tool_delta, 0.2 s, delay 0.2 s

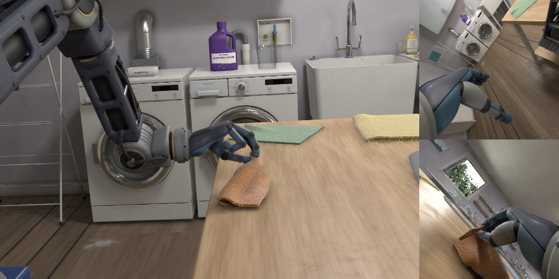R 61 259 999, 79 61 -4, 61 -80 -2, 3, tips 16 31 103, 20 48 105, 5 47 104, -9 36 47. L -370 103 961, 0 100 0, -7 0 -100, 81, tips 13 10 103, 18 -89 104, 3 -89 105, -11 -90 102. Camera 318, -1 22 98, 100 6 0

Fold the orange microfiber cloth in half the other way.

R484530497480513497497t498508497i499496498m500497499r500500500 L500500500500500500500
